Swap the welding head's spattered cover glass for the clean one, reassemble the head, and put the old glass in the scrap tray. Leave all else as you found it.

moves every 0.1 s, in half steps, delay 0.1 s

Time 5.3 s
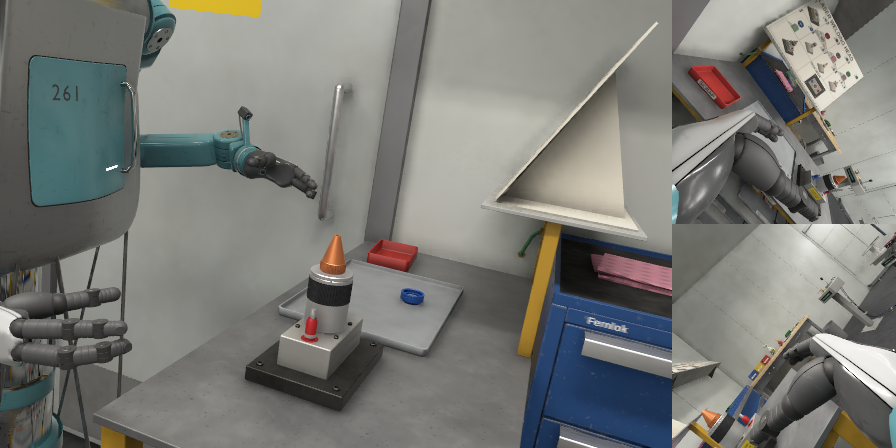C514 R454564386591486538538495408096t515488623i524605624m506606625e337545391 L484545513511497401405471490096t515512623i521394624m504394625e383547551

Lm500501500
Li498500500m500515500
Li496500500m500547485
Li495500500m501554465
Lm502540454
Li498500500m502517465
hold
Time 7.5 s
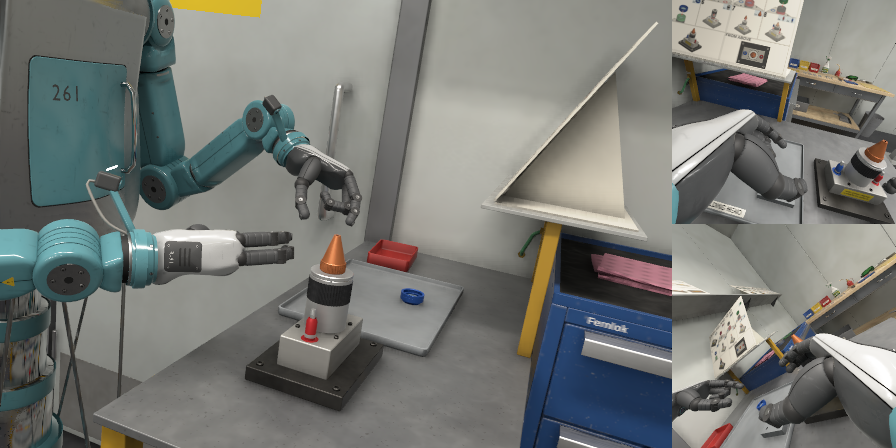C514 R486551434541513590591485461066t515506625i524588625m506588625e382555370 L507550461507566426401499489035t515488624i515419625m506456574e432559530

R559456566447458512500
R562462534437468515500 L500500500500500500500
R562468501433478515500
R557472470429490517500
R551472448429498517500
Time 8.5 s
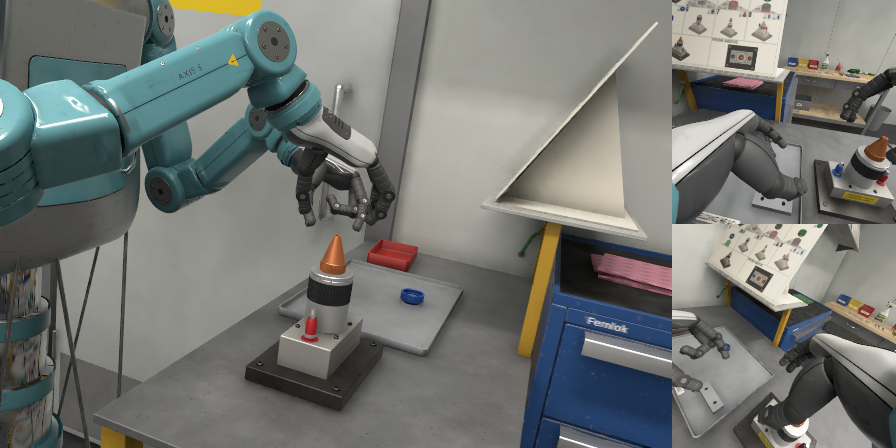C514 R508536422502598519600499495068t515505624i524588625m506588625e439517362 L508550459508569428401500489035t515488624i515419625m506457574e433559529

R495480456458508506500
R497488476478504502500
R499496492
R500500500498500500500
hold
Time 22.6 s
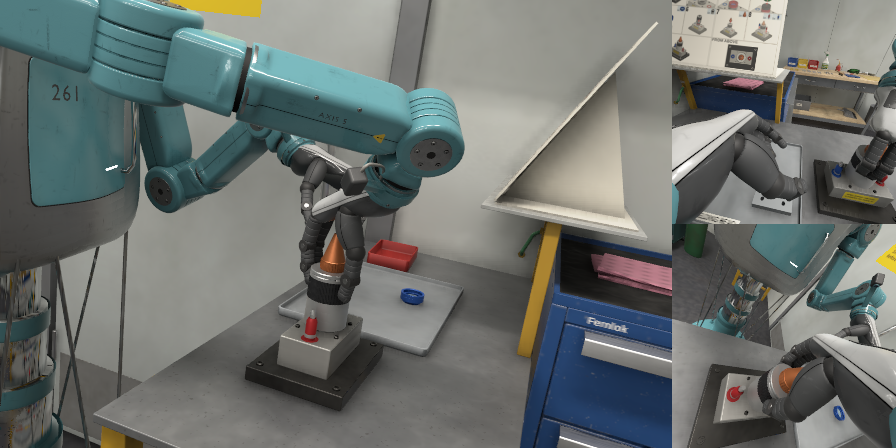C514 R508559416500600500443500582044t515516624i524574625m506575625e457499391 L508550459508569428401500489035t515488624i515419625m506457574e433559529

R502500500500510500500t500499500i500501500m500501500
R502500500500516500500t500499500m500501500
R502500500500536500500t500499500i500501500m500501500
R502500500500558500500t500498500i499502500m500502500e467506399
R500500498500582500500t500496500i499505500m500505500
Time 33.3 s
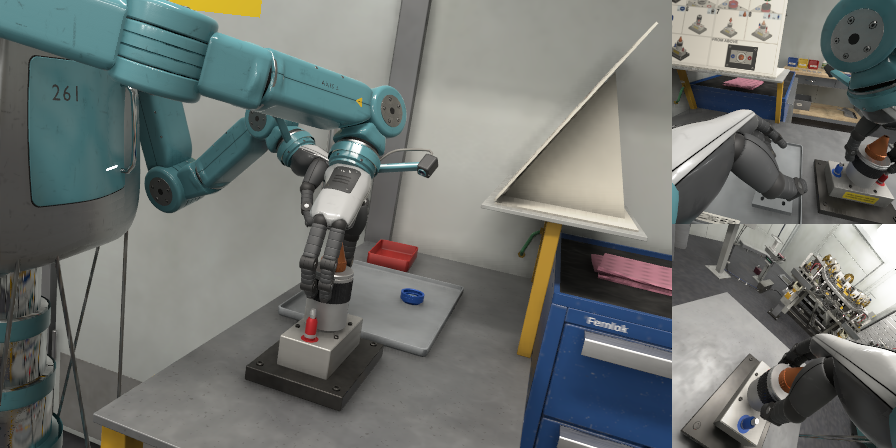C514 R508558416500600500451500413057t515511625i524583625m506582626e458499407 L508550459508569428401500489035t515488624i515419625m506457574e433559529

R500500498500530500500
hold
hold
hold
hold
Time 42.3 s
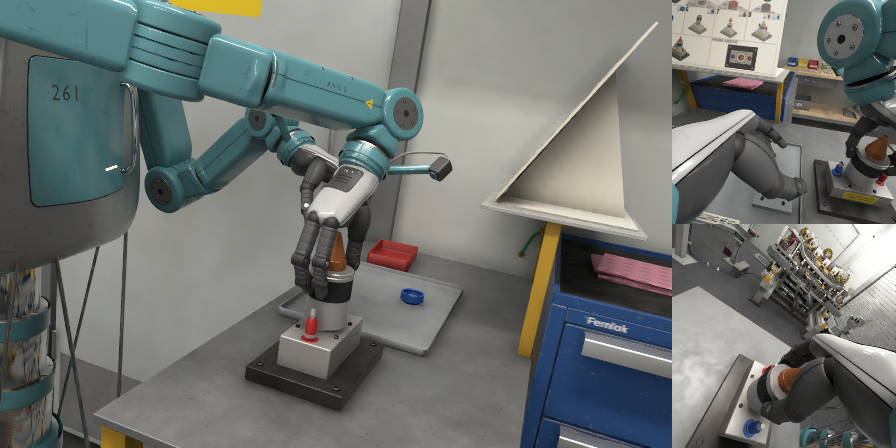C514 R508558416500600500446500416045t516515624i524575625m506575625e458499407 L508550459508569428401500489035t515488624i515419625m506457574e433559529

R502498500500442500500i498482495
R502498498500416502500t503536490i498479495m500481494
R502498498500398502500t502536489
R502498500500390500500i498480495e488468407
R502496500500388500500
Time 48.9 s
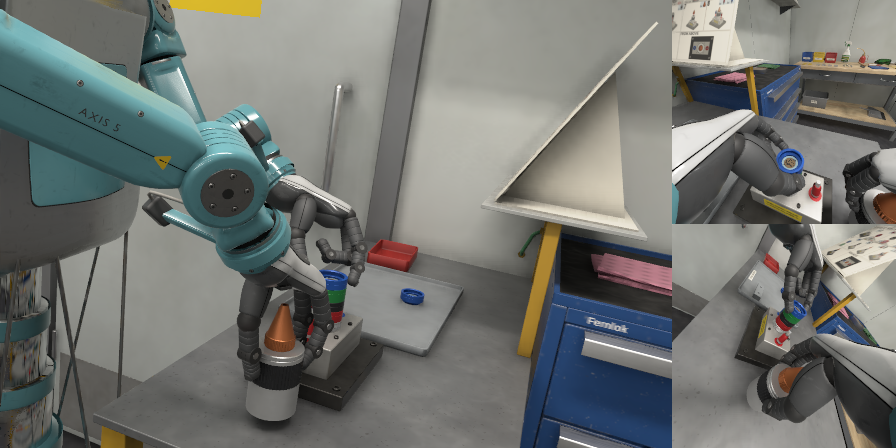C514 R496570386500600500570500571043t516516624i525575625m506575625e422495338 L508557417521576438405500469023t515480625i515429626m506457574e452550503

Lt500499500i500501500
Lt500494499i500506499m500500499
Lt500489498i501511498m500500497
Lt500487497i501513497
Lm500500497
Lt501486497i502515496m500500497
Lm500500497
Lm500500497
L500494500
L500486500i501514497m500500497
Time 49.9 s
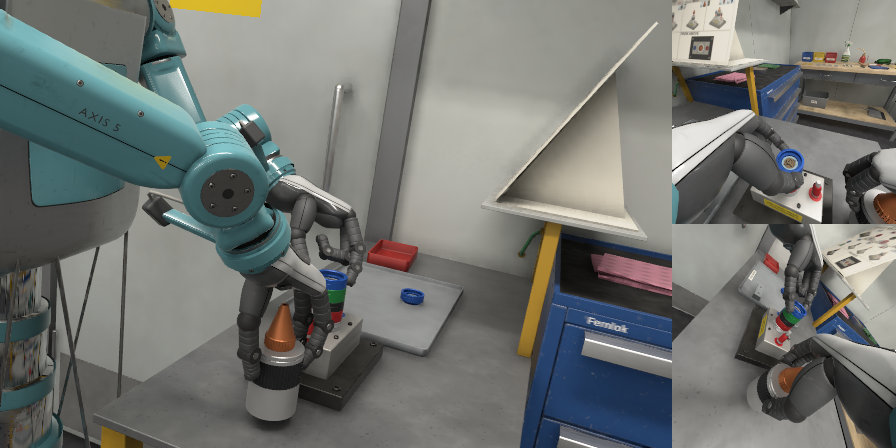C514 R496570386500600500570500571043t516516624i525575625m506575625e422495338 L508557417521576438405500469021t515479624i516430625m506456568e452550503

L503476508500498500500e512494501
L506472523500494500500m500500497e513494507
L513480549500488500500e506502523
L522496576500482500500e509504549
L528510596500478500500m500499499e514502571
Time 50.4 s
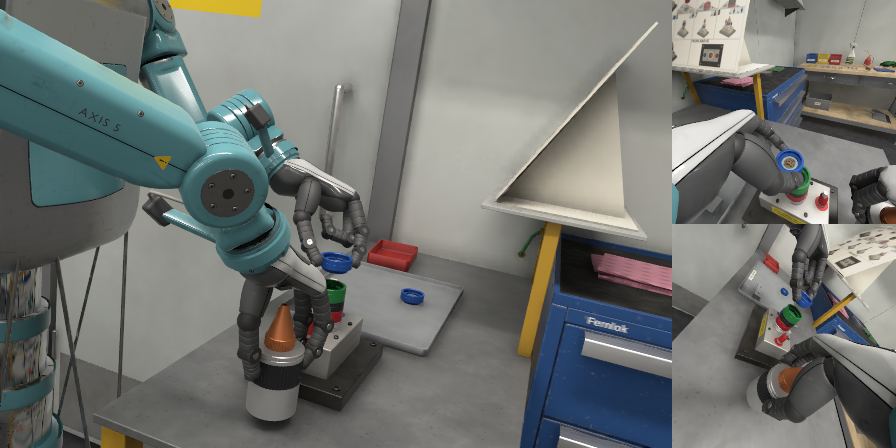C514 R496570386500600500570500571043t516516624i525575625m506575625e422495338 L510552424524575439407500463021t515479624i515430625m507456564e454550508

L531512601500476502500e506502572
L531512601500476502500e491508563
L531512601500476500500e480514554
L529514602500476500500e478512555
L531512601502476500500e482504556
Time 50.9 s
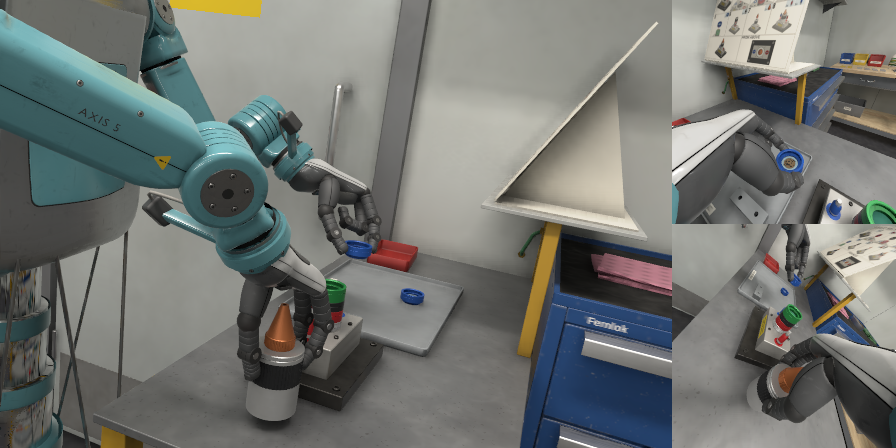C514 R496570386500600500570500571043t516516624i525575625m506575625e422495338 L519555454537575446418499443021t515479624i515430625m507455563e452552525

L531510601502478500500e486500556
L531512601500478500500e486498554
L531512601500476500500e485496552
L531512601500476500500e487494550
L529512602500476500500e487492548
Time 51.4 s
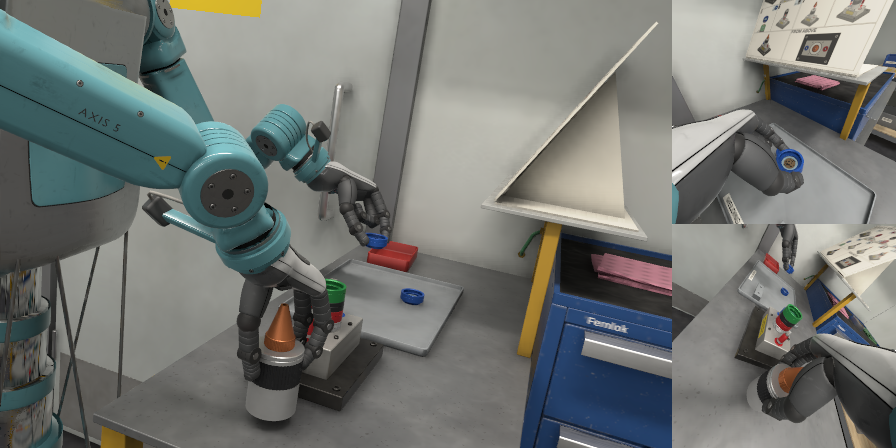C514 R496570386500600500570500571043t516516624i525575625m506575625e422495338 L528558481548575455432499427021t515479624i515430625m507455563e448551539

L531512601502476500500e486490544
L531514599502476500500e488490539
L531518599500476500500e488490537
L531520599500476500500e488490535
L531522599502476500500e489488531
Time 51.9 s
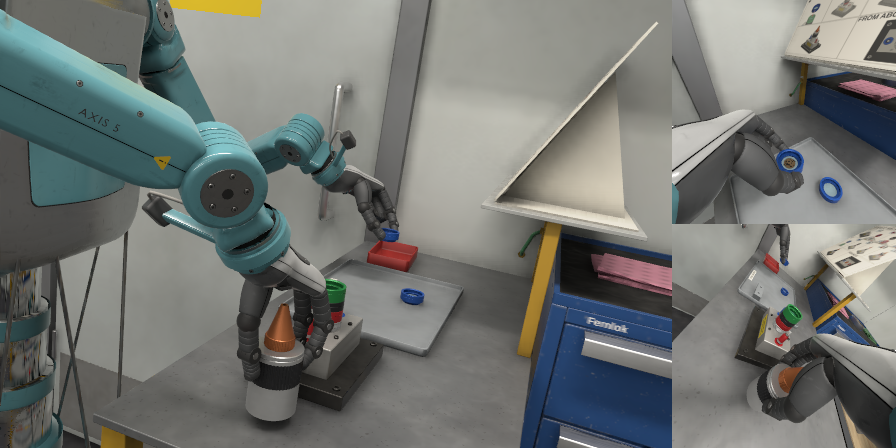C514 R496570386500600500570500571043t516516624i525575625m506575625e422494338 L535562506556575465447499415021t515479624i515430625m507455563e444548550

L529524600502476500500e493490527
L528526598500476500500e494490523
L530526597500478500500e496492519
L530526595500478500500e499490514
L525524584500480500500e503492510
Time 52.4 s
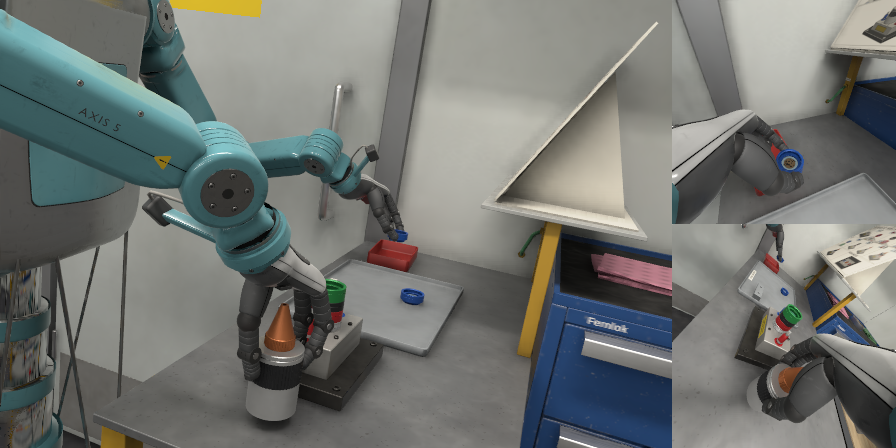C514 R496570386500600500570500571043t516516624i525575625m506575625e422494338 L544569535562576479468499405021t515479624i515430625m507455563e443546556

L519518566502484500500e505494506
L512510541502490500500e504498504
L506504517e502498502
L500500504500498498500
hold
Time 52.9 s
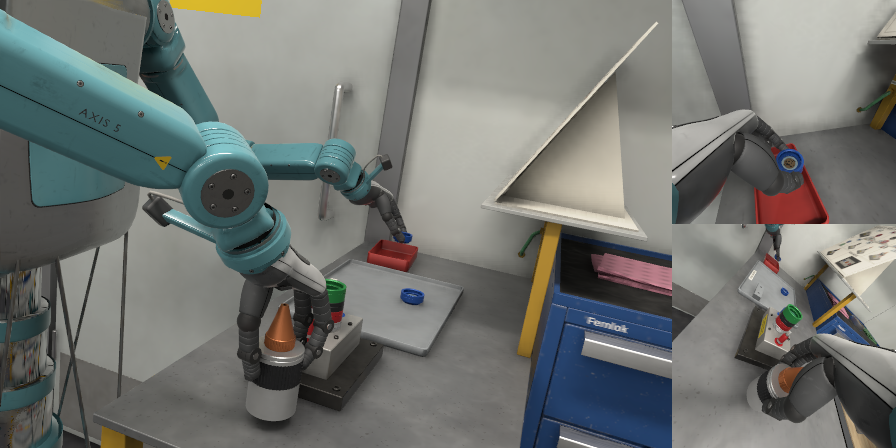C514 R496570386500600500570500571043t516516624i525575625m506575625e422494338 L547572545564576484476500403021t515479624i515430625m507455563e444545557

hold
L500516498
L498532496
L496540496
L496540498
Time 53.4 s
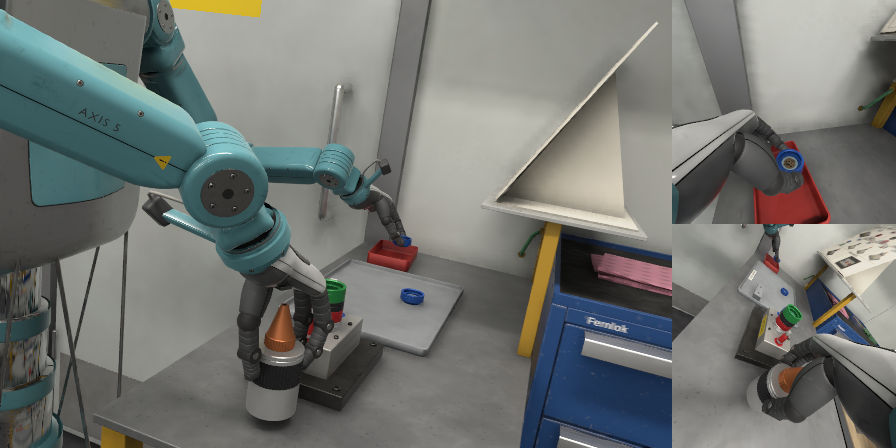C514 R496570386500600500570500571043t516516624i525575625m506575625e422494338 L547576545564575484476500403021t515479624i515430625m507455563e442546555

L496534500
L498524500
hold
hold
L500500500
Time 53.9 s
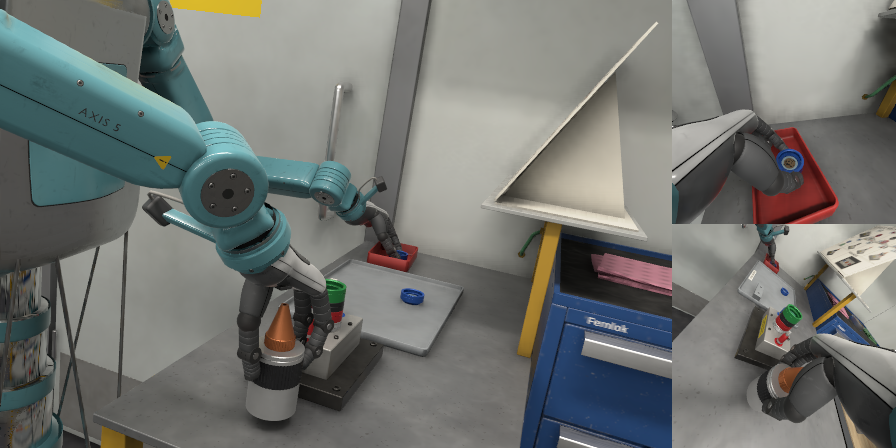C514 R496570386500600500570500571043t516516624i525575625m506575625e422494338 L546583544564575484476500403021t515479624i515430625m507455563e441547554

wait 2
Lt500493499i501507499
Lt500501500i500501500
Li500499500
Lt500501500i500498500
Lt500501500i500498500
Lt500502500i500497500
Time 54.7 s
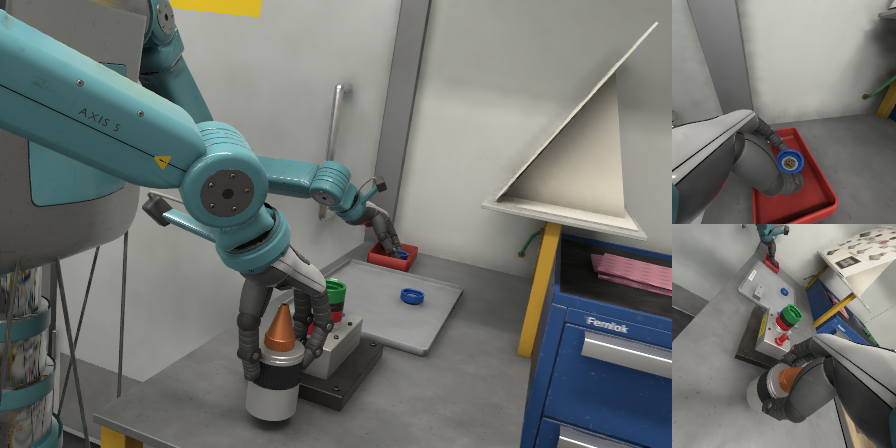C514 R496570386500600500570500571043t516516624i525575625m506575625e422494338 L546583544564575484476500403026t515482624i515427626m507455563e441547554

Lt500503500
Lt500502500i500497500m500501503
Lt500499500m500500506
Lt500499500m500501507
Lm500500506
Lm500500505
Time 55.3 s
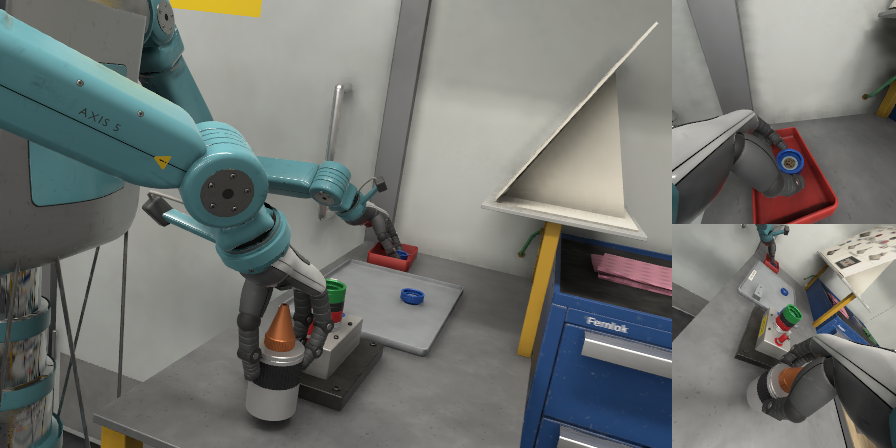C514 R496570386500600500570500571043t516516624i525575625m506575625e422494338 L546583544564575484476500403027t515483624i515424626m507457571e441547554

hold
hold
L500482500
L500462496e507490513
L496444484500504500500
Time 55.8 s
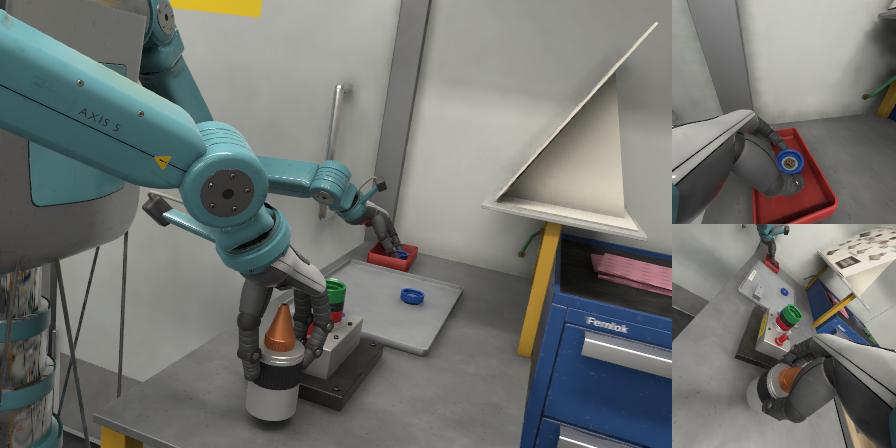C514 R496570386500600500570500571043t516516624i525575625m506575625e422495338 L546579544564575484476500403028t515483624i515424626m507456574e442547555

L495440468500508498500
L490460439497516494500
Rt501536489i496479494 L485488413495522492500
L482504401495524492500e490514481
L483506397495524492500e494512481
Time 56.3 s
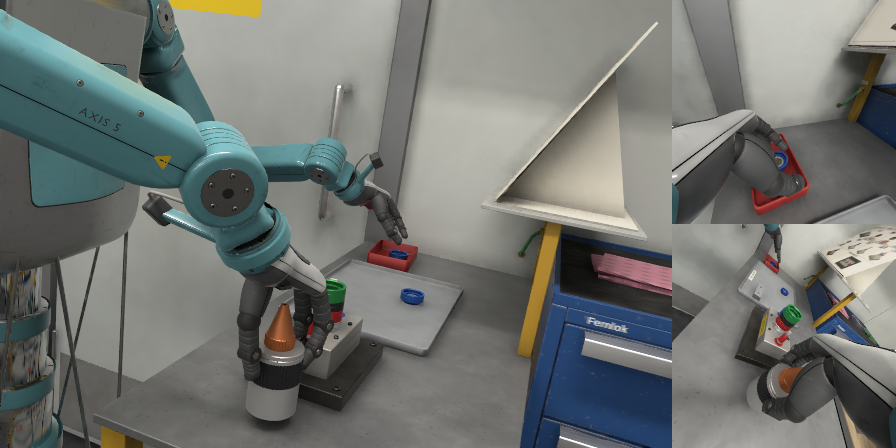C514 R496570386500600500570500571043t515516624i524574625m506574625e422494338 L543571526564572473462499408028t515483624i515424626m507456574e441548553

L483506397495524492500
L483504399495526492500
L484504401497526492500
L484506403495524492500e499512474
L488504421495520492500
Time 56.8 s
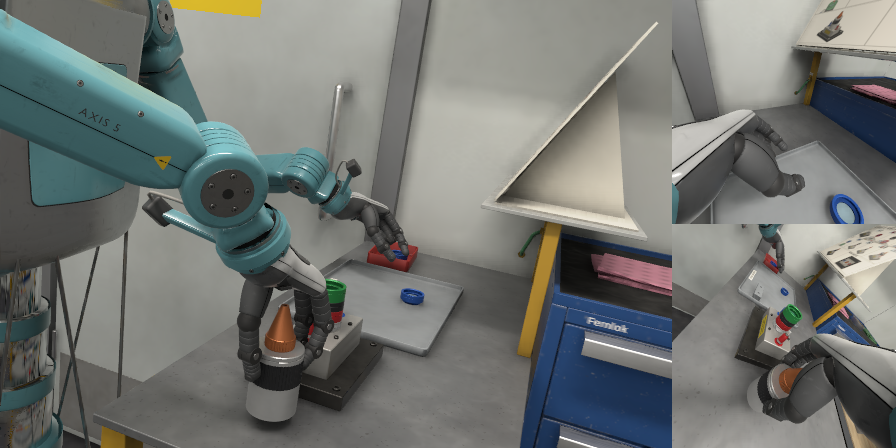C514 R496570386500600500570500571044t515516624i523574625m506574625e422494338 L540572502561567458444500417028t515483624i515424626m507456574e440552546

L490502445497514494500
L493502473
L497500490
hold
hold
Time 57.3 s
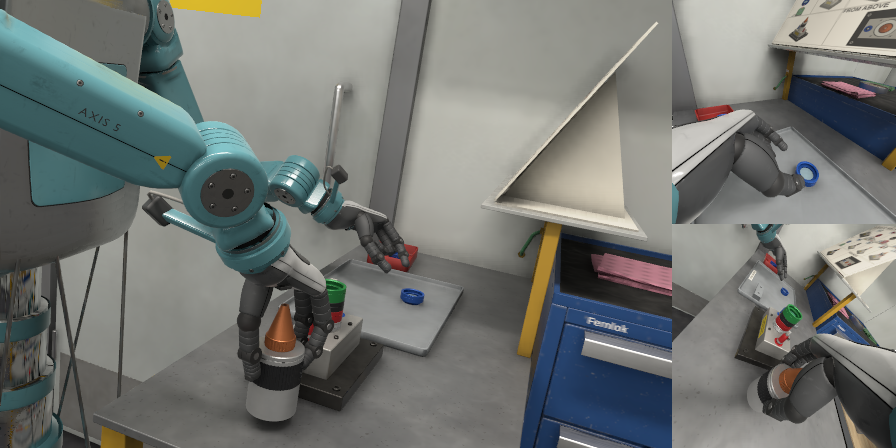C514 R496570386500600500570500571044t515516624i523574625m506574625e422494338 L538572491560564452437500422028t515483624i515424626m507456574e440553543

L511516493t500505500i500495500
L522532484
R500500500 L530542477
L530540477
L524534479
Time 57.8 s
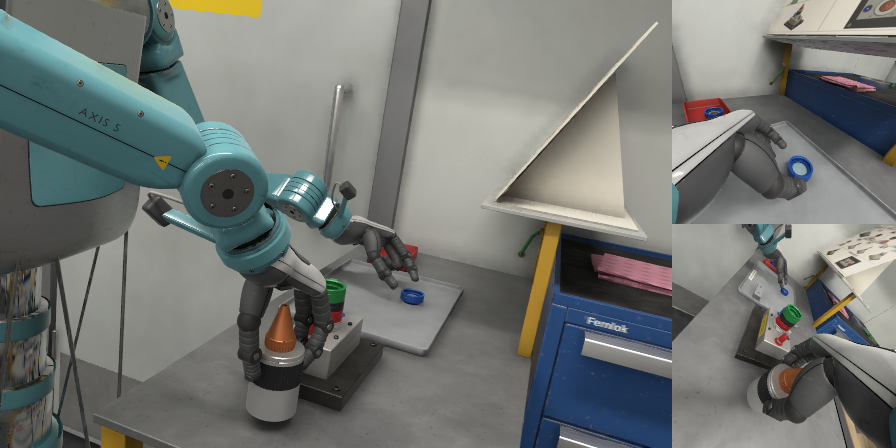C514 R496571386500600499570500571044t515516624i523574625m506574625e422495338 L544581487560564452437500422035t515487624i515419626m507456574e443554537

L518522484
L511512491
hold
hold
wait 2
Lt500496500i500503500
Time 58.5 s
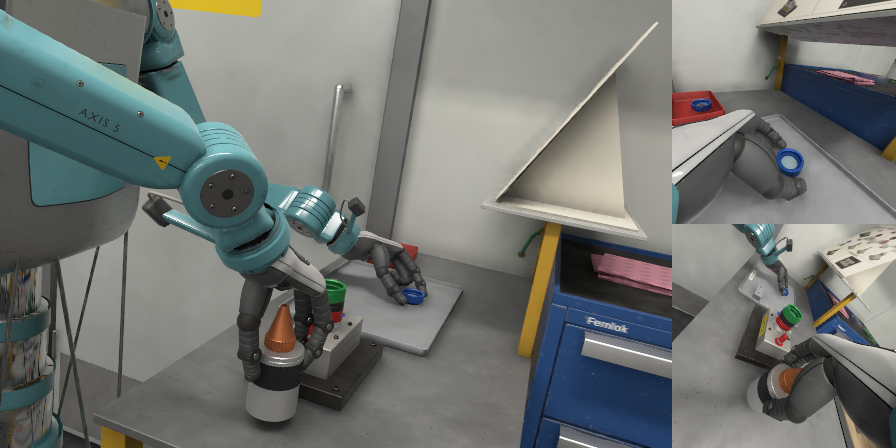C514 R496571386500600500570500571044t515516624i523574625m506574625e422495338 L546583485560564452437500422034t515486624i515420626m507456574e444554533

Lt500494500i500505500
Li500505500
Lt500496500i500506500
Lt500496500i500507500
Lt500496500i500507500
Lt500496500i500507500
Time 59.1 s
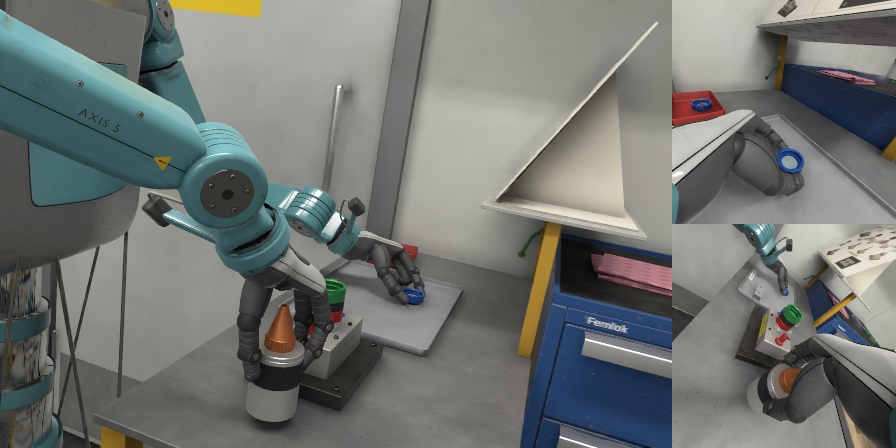C514 R496571386500600500570500571044t515516624i523574625m506574625e422495338 L546583485560564452437500422023t515480625i515428626m507456574e444554533

Li501505499
Lt501492498i502510497m500500498
Lt501487497i502514496m500500497
Lt501486497m500500497
Lt501485497m500500497
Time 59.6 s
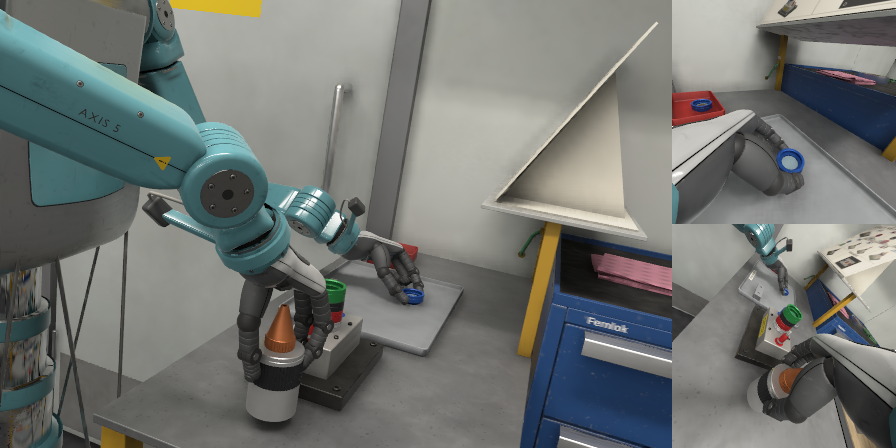C514 R496571386500600500570500571044t515516624i523574625m506574625e422495338 L546583485560564452437500422022t515480624i515431625m507456571e444554533

Lm500500497
Rt503537489i498480495 Lm500500497
hold
Lt502487498m500500497
L500486500e507496511
L500464500500502500500t502486497m500500497e510492515
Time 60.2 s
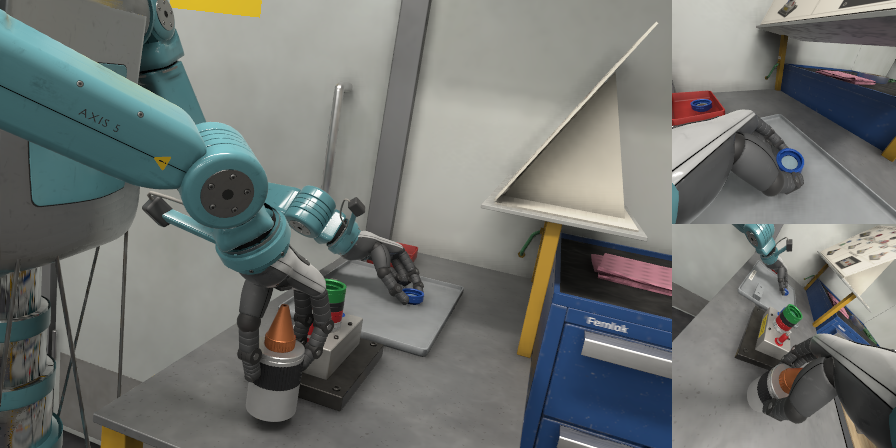C514 R496571386500600500570500571043t515516624i524574625m506574625e422495338 L546581485560564452437500422022t515480624i515431625m507456565e445554534

L490446485500506500500e509494509
L477440458500512500500e506496501
L465444433500518500500t501487497m500499498e507498491
L457450420500522500500e506500485
L453454416500524500500e506502481
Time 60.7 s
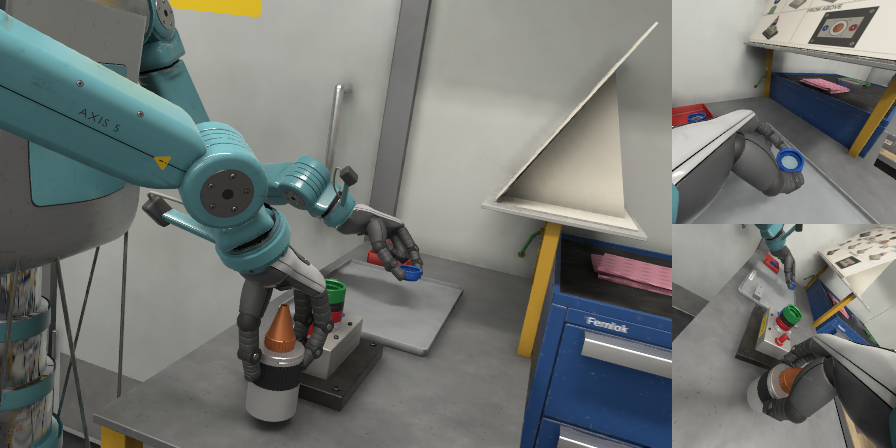C514 R496571386500600500570500571043t515516624i524574625m506574625e422495338 L538567470552564444427500432022t516479624i515430625m507455562e447553534

L453456414500526500500e507502475
L453456412498526500500e511500471
L453456412498524500500e515498468
L453460412500524500500e514496462
L453466414500524500500e512496459
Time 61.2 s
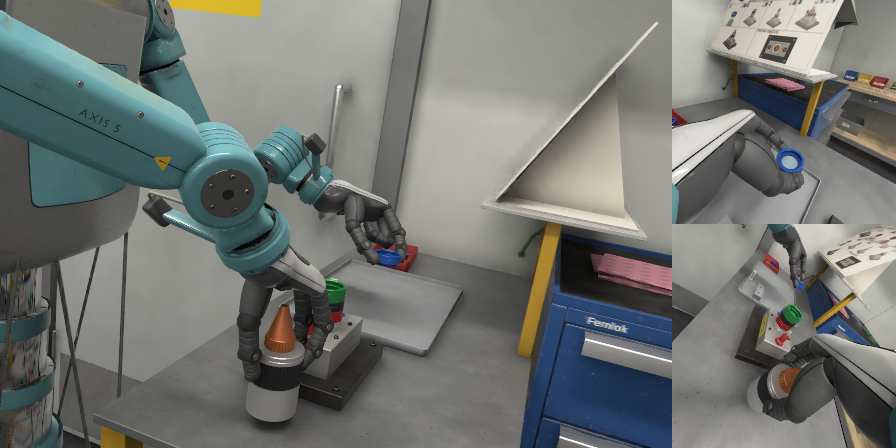C514 R496570386500600500570500571043t515516624i524574625m506574625e422495338 L526557449540564435415500448022t516479624i515430625m507455562e450553526

L453474414500522500500e512496459
L453484414500520500500e524488465
L455494414500518500500e520488464
L455502418500516502500e508494457
L460506426498514502500e497498456
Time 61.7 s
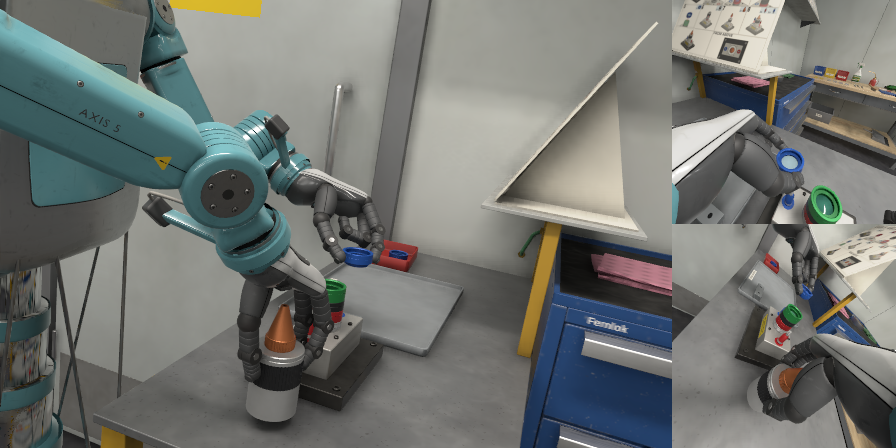C514 R496571386500600499570500571043t515516624i524574625m506574625e422495338 L514553426528565429407500463022t516479624i515430625m507455562e453551515

L468504441498512500500e496500464
L478504462500508500500e496500478
L490502485t500486498
hold
L500500500
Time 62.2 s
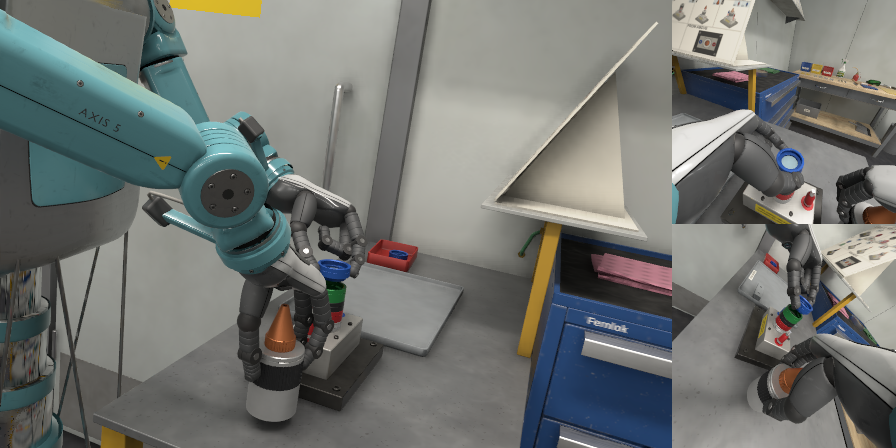C514 R496570386500600500570500571043t515516624i524574625m506574625e422495338 L509554417524564427405500469022t515479624i515430625m507455562e453551509

L500500500
hold
L498506500
Rt504537489 L496512500
L498514500
L500512502
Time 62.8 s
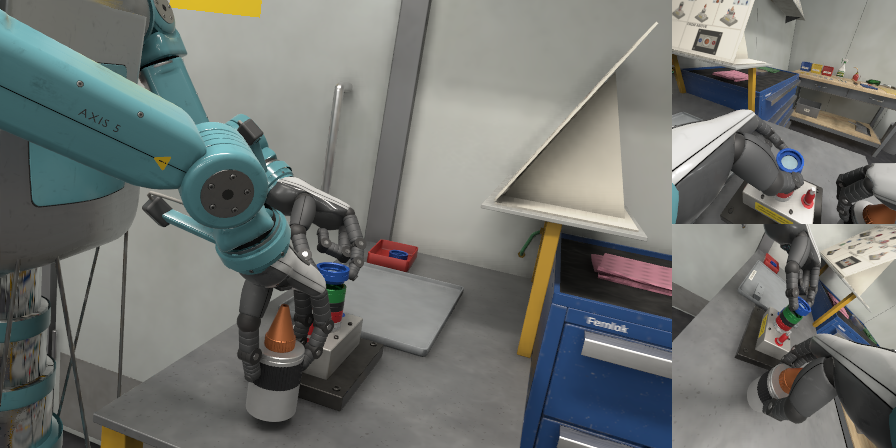C514 R496571386500600500570500571043t515516624i524574625m506574625e422495338 L508556417524564427405500469022t515479624i515430625m507455562e452551509

L500510502
L500508500
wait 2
Lt501490498i501510498
Lt500497500i500503500
Lt500501500i500499500
Lt500501500i500499500
